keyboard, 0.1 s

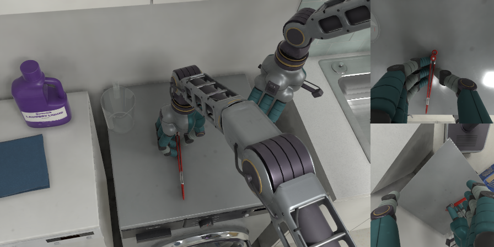R 344 972 697, 0 100 0, -55 0 -84, 202, tips 0 -119 232, 37 116 235, 0 116 235, -37 116 235. L 78 1178 682, 0 100 0, 98 0 21, 10, tips 0 18 230, 37 -16 233, 0 -20 234, -37 -24 234. Camera 1212, 7 84 54, 100 -9 0

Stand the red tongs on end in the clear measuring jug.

L> a2 r5 x10
